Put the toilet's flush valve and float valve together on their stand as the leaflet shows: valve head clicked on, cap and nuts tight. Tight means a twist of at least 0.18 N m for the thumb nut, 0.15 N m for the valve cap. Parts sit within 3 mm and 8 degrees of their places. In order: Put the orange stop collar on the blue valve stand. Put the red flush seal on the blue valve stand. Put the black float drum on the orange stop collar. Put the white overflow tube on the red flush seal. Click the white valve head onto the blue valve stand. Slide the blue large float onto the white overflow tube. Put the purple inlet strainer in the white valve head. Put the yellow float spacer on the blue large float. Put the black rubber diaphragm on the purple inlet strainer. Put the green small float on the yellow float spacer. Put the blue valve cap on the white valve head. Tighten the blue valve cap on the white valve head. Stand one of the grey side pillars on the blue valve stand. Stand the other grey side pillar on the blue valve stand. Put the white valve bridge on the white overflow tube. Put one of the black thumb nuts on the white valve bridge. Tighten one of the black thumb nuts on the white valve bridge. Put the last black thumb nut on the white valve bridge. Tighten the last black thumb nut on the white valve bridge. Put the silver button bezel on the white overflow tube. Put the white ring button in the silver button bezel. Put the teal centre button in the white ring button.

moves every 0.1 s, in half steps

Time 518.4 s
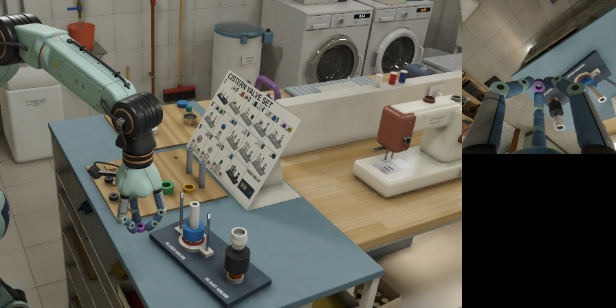C527 R462667490500600500558500582019t500483647i514509646m483510647e391586536

B501468500
B501469500
B500470500
B500471500
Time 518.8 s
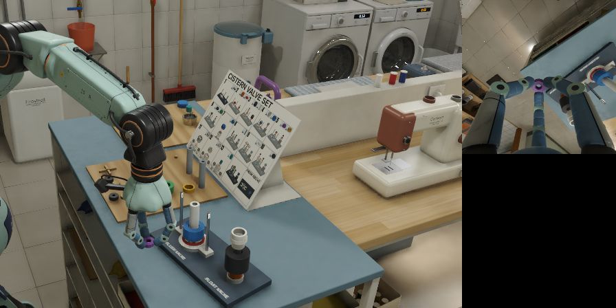C527 R468667477500600500558500582019t500483647i514509646m483510647e397586524

B501473500
B501474500
B500476500
B500477499
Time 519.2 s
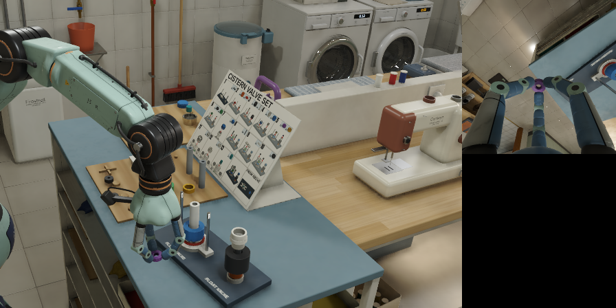C527 R473667468500600500558500582019t500483647i514509646m483510647e402586514

B501478499
Rt499508497m509493496 B501479500
B500481500
B500483500
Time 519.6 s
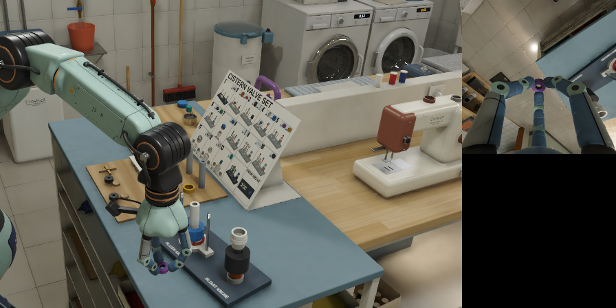C527 R477667458500600500558500582019t500483647i514509646m483510647e406586506

B500484500
B500486500
B501488500
B501489500
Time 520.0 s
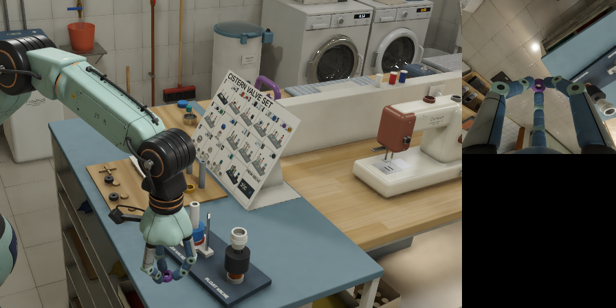C527 R480666453500600500558500582019t500483647i514509646m483510647e409586500

B500490500
Rt499508497i495496498m510494495 B500492500
B500494500
B500496500
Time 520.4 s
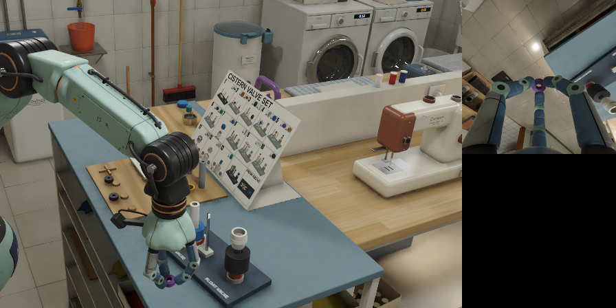C527 R481667450500600500558500582019t500483647i515508647m484511647e410586497

B500497500
hold
hold
hold
